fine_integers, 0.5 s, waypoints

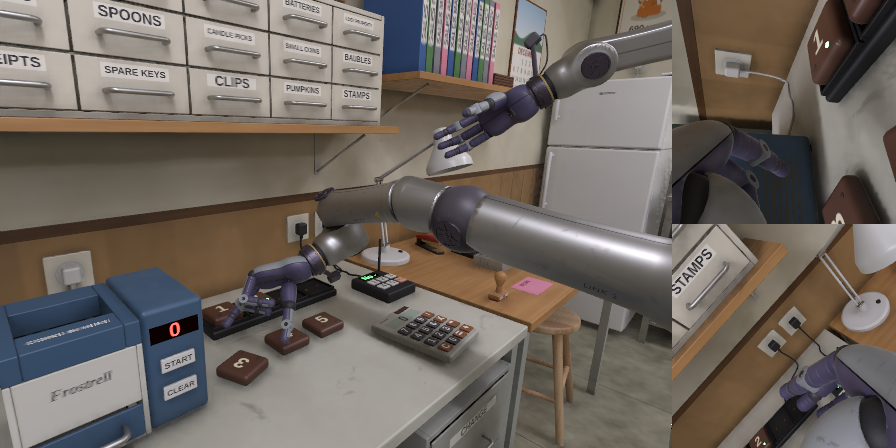R 546 50 448, 38 86 -35, 75 -51 -42, 106, tips 16 -12 136, 28 115 137, 5 116 138, -18 116 134. L 689 427 82, -32 63 -71, -82 -56 -12, 67, tips 17 9 136, 28 -112 138, 5 -36 99, -11 -31 88. Camera 98 752 442, 73 -64 -24, -66 -75 2
54622,4950,44806,-19456,-6935,-9859,10560,1640,-1207,13575,2838,11470,13733,550,11564,13784,-1762,11578,13387,68908,42674,8222,-22750,11360,8485,6721,1670,935,13630,2813,-11224,13783,550,-3649,9867,-1091,-3085,8805

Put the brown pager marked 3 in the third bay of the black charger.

54612,4967,44791,-19447,-6949,-9849,10560,1640,-1205,13575,2837,11469,13733,550,11563,13785,-1762,11577,13388,69887,42292,6334,-22094,11857,9070,6683,1663,942,13627,2803,-11218,13786,550,-3691,9869,-1095,-3027,8831
